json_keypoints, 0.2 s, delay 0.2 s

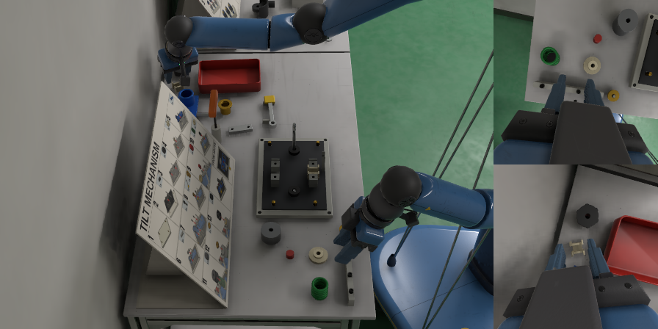R 646 -585 52, 1 -41 -91, -100 -2 0, 40. L 524 128 81, 39 -18 -90, -42 -91 0, 35. Base. Camera 999 860 1286, -24 -63 -74, -92 39 -4
{"right": {"points": [644.3, -535.9, 162.1, 675.6, -584.1, 52.5, 615.5, -585.4, 52.4]}, "left": {"points": [477.6, 150.0, 189.5, 512.5, 103.4, 81.1, 535.6, 152.8, 81.0]}, "base": [0.0, 0.0, 0.000]}

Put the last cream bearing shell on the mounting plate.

{"right": {"points": [644.6, -534.7, 145.9, 675.8, -583.0, 36.4, 615.8, -584.2, 36.2]}, "left": {"points": [477.6, 149.9, 189.6, 512.4, 103.4, 81.1, 535.5, 152.9, 81.0]}, "base": [0.0, -0.1, 0.000]}
